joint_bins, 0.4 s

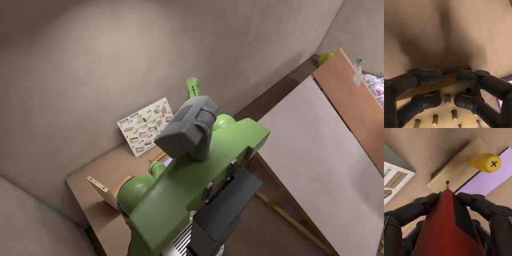R joints 32 27 66 15 53 -141 154, 537 -491 226, -2 -1 -100, -66 -75 2, 21, tips 19 -18 145, 18 19 146, -18 16 145, -18 -16 145. L joints -41 -52 74 78 44 -125 -116, 287 18 37, 0 0 -100, 94 -35 0, 16, tips 18 16 130, 18 -16 131, -18 -16 131, -18 16 131. Torso joints 731. Base. Camera -171 251 1158, 47 -49 -74, -70 -71 3

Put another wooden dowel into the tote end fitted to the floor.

128 128 128 128 128 128 128 12 128 128 128 128 128 128 129 128 128 128 128 128 128 128 128 128 128 128 128 9 128 123 128 128 132 128 128 132 128 128 124 128 128 128 128 128
